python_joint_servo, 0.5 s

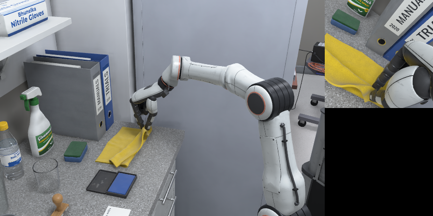R joints 86 13 90 14 58 -65, 200 -617 986, 2 -1 -100, 64 -77 2, 0, tips 21 54 177, 23 75 179, 9 64 89, -15 61 80, -31 59 72. Torso joints 370. Camera 716 474 1717, -42 -77 -48, -88 48 0
arm.servo_j([1.506, 0.227, 1.563, 0.241, 1.005, -1.137])
arm.gripper.move(0.000)
arm.move_thumb(0.021, 0.054, 0.177)
arm.move_index(0.023, 0.075, 0.179)
arm.move_middle(0.009, 0.064, 0.089)
arm.move_ring(-0.015, 0.061, 0.080)
arm.move_little(-0.031, 0.059, 0.072)
torso.move(0.370)

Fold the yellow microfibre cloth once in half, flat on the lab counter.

arm.servo_j([1.446, 0.215, 1.602, 0.175, 0.764, -0.760])
arm.move_thumb(0.026, 0.098, 0.157)
arm.move_index(0.032, 0.032, 0.157)
arm.move_ring(-0.015, 0.061, 0.079)
